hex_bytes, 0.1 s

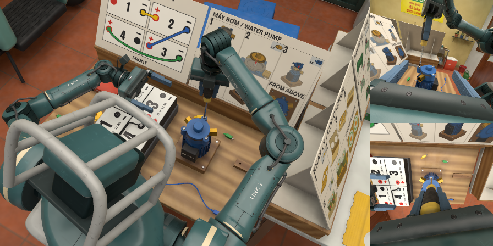R 99 851 634, 0 100 1, 98 0 -22, 29. L -54 919 666, 88 0 -47, -47 0 -88, 110. Base. Camera 1163, 3 85 52, 100 -3 0

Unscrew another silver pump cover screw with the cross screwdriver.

8047FD7ED7FB7F9820FFD800800800800800800000800800800
